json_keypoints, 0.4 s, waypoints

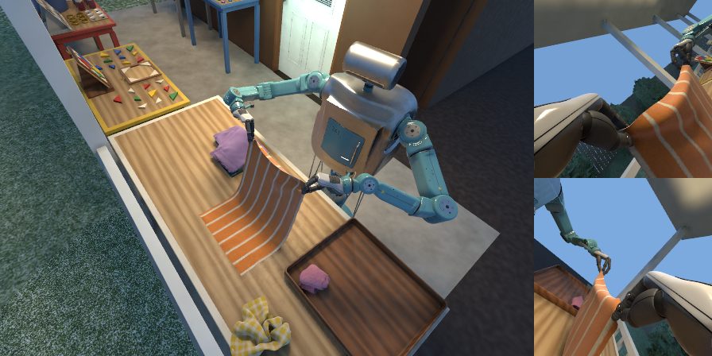R 465 -250 1142, 22 59 -77, 25 73 63, 0, tips 11 50 121, 20 37 120, 1 50 126. L 498 95 1143, 51 -48 -71, -52 49 -70, 0, tips 14 -38 125, 22 -48 125, 3 -48 126. Base. Camera 1056 438 1970, -45 -45 -77, -73 68 4
{"right": {"points": [439.0, -320.9, 1234.6, 462.7, -256.8, 1135.4, 467.8, -242.2, 1148.1], "thumb": [11.3, 49.7, 121.3], "index": [19.6, 36.7, 120.0], "middle": [1.4, 50.3, 125.9]}, "left": {"points": [437.0, 152.1, 1228.4, 493.3, 99.5, 1135.8, 503.7, 89.7, 1149.9], "thumb": [13.8, -38.0, 125.5], "index": [21.9, -48.0, 124.9], "middle": [3.5, -48.5, 126.0]}, "base": [0.0, 0.0, 0.000]}

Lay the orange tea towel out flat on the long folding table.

{"right": {"points": [349.2, -279.4, 1140.7, 349.0, -246.4, 1024.9, 348.3, -227.7, 1031.9], "thumb": [18.1, 69.9, 111.2], "index": [18.7, 29.2, 115.6], "middle": [5.0, 39.1, 120.0]}, "left": {"points": [341.3, 162.7, 1125.8, 378.6, 113.6, 1022.4, 388.4, 100.6, 1034.0], "thumb": [18.4, -66.5, 113.6], "index": [18.9, -32.3, 117.6], "middle": [4.8, -39.4, 120.9]}}
